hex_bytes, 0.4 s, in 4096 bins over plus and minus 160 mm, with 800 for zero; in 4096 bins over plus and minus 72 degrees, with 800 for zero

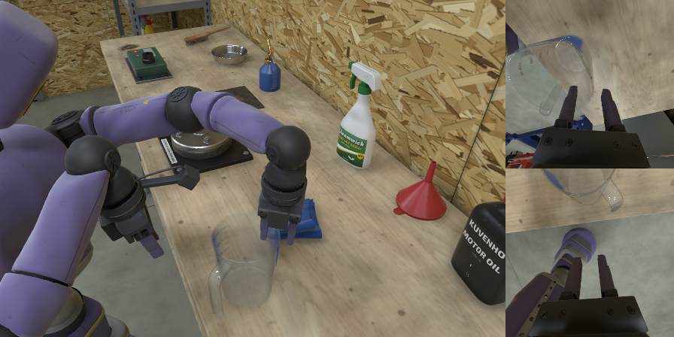R -157 465 428, 25 96 12, 40 1 -92, 22. L 39 503 480, -6 100 0, 98 6 -19, 34. Camera 659, 0 60 80, 100 1 0

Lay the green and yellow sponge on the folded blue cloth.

7FF7F97FE800800800AB58CB5D87477AD802A937F6
